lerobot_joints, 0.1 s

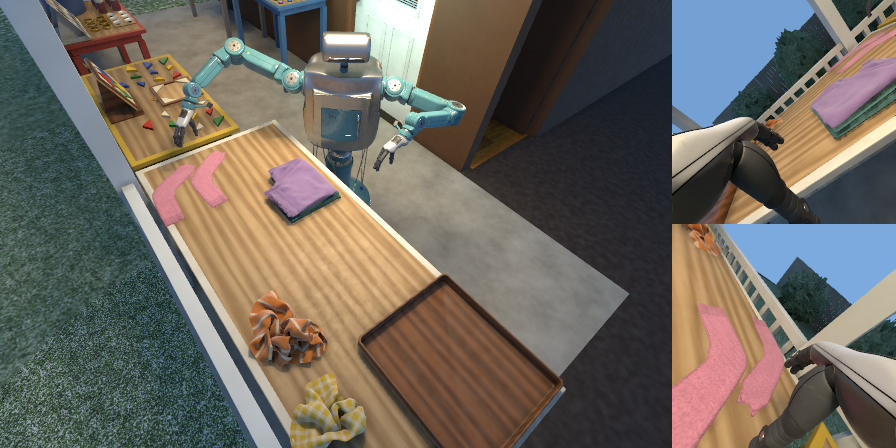R joints 56 117 -71 87 136 -26 -32, 365 -706 932, 14 -4 -99, 94 -29 15, 96, tips 15 -12 123, 21 106 124, 4 106 125. L joints 60 74 -41 133 73 -50 17, 478 210 967, 23 -19 -95, -73 62 -30, 96, tips 16 12 123, 21 -106 124, 4 -106 125. Torso joints 213. Base. Camera 1666 47 1970, -64 -2 -77, -7 100 4
{"right_j1.pos": 56.0, "right_j2.pos": 117.4, "right_j3.pos": -71.0, "right_j4.pos": 86.5, "right_j5.pos": 136.2, "right_j6.pos": -26.3, "right_j7.pos": -31.7, "right_grip.pos": 100, "right_thumb_x.pos": 15.0, "right_thumb_y.pos": -11.7, "right_thumb_z.pos": 122.7, "right_index_x.pos": 20.9, "right_index_y.pos": 106.3, "right_index_z.pos": 123.7, "right_middle_x.pos": 4.4, "right_middle_y.pos": 106.2, "right_middle_z.pos": 125.0, "left_j1.pos": 60.0, "left_j2.pos": 74.4, "left_j3.pos": -40.5, "left_j4.pos": 133.3, "left_j5.pos": 73.3, "left_j6.pos": -50.2, "left_j7.pos": 17.3, "left_grip.pos": 100, "left_thumb_x.pos": 15.6, "left_thumb_y.pos": 12.3, "left_thumb_z.pos": 123.0, "left_index_x.pos": 21.4, "left_index_y.pos": -105.6, "left_index_z.pos": 124.3, "left_middle_x.pos": 4.4, "left_middle_y.pos": -106.0, "left_middle_z.pos": 125.5, "t1.pos": 213.0, "forward.pos": 0.0, "left.pos": 0.0, "turn_left.pos": 0.0}

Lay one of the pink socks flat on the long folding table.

{"right_j1.pos": 55.0, "right_j2.pos": 116.9, "right_j3.pos": -70.5, "right_j4.pos": 86.1, "right_j5.pos": 135.8, "right_j6.pos": -26.1, "right_j7.pos": -31.0, "right_grip.pos": 100, "right_thumb_x.pos": 15.0, "right_thumb_y.pos": -6.2, "right_thumb_z.pos": 123.6, "right_index_x.pos": 20.9, "right_index_y.pos": 101.2, "right_index_z.pos": 124.7, "right_middle_x.pos": 4.4, "right_middle_y.pos": 103.1, "right_middle_z.pos": 125.5, "left_j1.pos": 60.0, "left_j2.pos": 74.4, "left_j3.pos": -40.5, "left_j4.pos": 133.3, "left_j5.pos": 73.3, "left_j6.pos": -50.2, "left_j7.pos": 17.3, "left_grip.pos": 100, "left_thumb_x.pos": 15.9, "left_thumb_y.pos": 12.4, "left_thumb_z.pos": 123.2, "left_index_x.pos": 21.5, "left_index_y.pos": -105.7, "left_index_z.pos": 124.2, "left_middle_x.pos": 4.3, "left_middle_y.pos": -105.9, "left_middle_z.pos": 125.6, "t1.pos": 213.0, "forward.pos": 0.0, "left.pos": 0.0, "turn_left.pos": 0.0}
